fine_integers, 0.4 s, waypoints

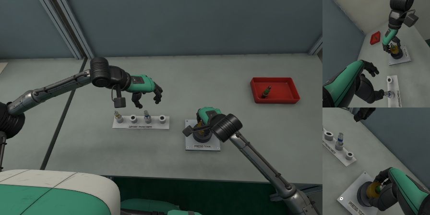R 452 -265 79, 0 0 -100, 97 23 0, 41, tips 14 16 124, 22 71 125, 4 73 126, -12 66 122, -27 67 110. L 482 -58 188, 0 0 -100, -49 87 0, 47, tips 15 -16 124, 24 -77 125, 6 -78 125, -10 -40 66, -22 -39 59. Camera 126 -182 725, 53 12 -84, 10 -99 -7
45222,-26451,7885,-19502,-24562,-29,4109,1351,1611,12447,2166,7131,12527,416,7309,12598,-1249,6561,12200,-2750,6702,10952,48242,-5773,18761,7929,-30396,57,4654,1501,-1603,12411,2365,-7742,12516,596,-7772,12491,-974,-4037,6594,-2159,-3928,5917

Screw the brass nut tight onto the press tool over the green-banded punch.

45430,-26653,7950,-23119,-21208,-4,2609,2030,6112,10841,2016,4683,11727,457,5475,12028,-1153,5874,12007,-2749,6647,10949,48286,-5771,18739,7924,-30393,51,4666,1512,-1582,12411,2362,-7748,12514,593,-7778,12487,-975,-4065,6537,-2150,-3879,5923
